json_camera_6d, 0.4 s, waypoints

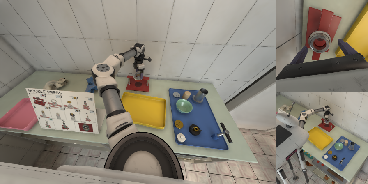R 9 -157 810, 0 64 77, 36 72 -60, 102. Base. Camera 1473, 0 -64 -77
{"arm": {"position": [0.009, -0.157, 0.810], "rotation": [0.931, -0.280, 0.233, 0.364, 0.716, -0.596], "gripper": 0.102}, "base": [0.000, 0.000, 0.000]}

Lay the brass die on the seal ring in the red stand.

{"arm": {"position": [0.066, -0.102, 0.755], "rotation": [0.964, -0.203, 0.171, 0.265, 0.740, -0.618], "gripper": 0.095}, "base": [0.000, 0.000, 0.000]}
